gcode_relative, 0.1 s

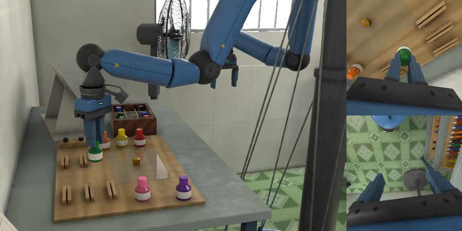R 390 -216 120, 0 0 -100, 54 84 0, 94. L 352 603 115, 0 0 -100, -4 100 0, 20. Base. Camera -396 1317 496, 54 -79 -29, -82 -57 1

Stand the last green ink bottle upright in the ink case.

T2 G91 G1 X-0.2 Y-0.8 Z6.9 A0.0 B0.0 C0.0 S0.4
